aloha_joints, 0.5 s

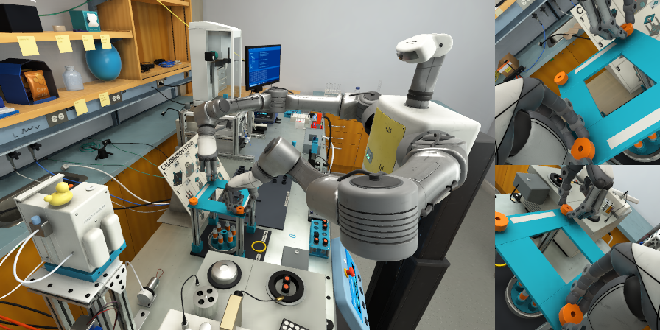R joints 81 37 -66 76 113 -68 -49, 700 -23 237, 0 -1 -100, -15 99 -1, 19, tips 16 34 134, 25 69 135, 7 69 135, -11 43 66. L joints 80 69 -88 136 44 -67 87, 574 166 235, -1 1 -100, -98 18 1, 19, tips 16 -34 133, 26 -69 135, 6 -68 134, -11 -44 67. Torso joints 858. Base. Camera 528 829 731, 4 -89 -46, -100 -6 3
[1.396, 1.202, -1.541, 2.374, 0.774, -1.173, 1.524, 0.18, 0.016, -0.034, 0.133, 0.026, -0.069, 0.135, 0.006, -0.068, 0.134, -0.011, -0.044, 0.067, 1.417, 0.643, -1.149, 1.326, 1.972, -1.194, -0.849, 0.18, 0.016, 0.034, 0.134, 0.025, 0.069, 0.135, 0.007, 0.069, 0.135, -0.011, 0.043, 0.066, 0.858, 0.000, 0.000, 0.000]

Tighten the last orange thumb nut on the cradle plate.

[1.575, 1.290, -1.685, 2.191, 1.516, -0.562, 0.165, 0.03, 0.017, -0.056, 0.125, 0.023, -0.056, 0.131, 0.006, -0.057, 0.130, -0.011, -0.045, 0.062, 1.451, 0.811, -1.407, 1.770, 1.263, -0.818, 0.527, 0.04, 0.016, 0.048, 0.129, 0.024, 0.061, 0.133, 0.006, 0.062, 0.132, -0.011, 0.045, 0.061, 0.857, 0.000, 0.000, 0.000]
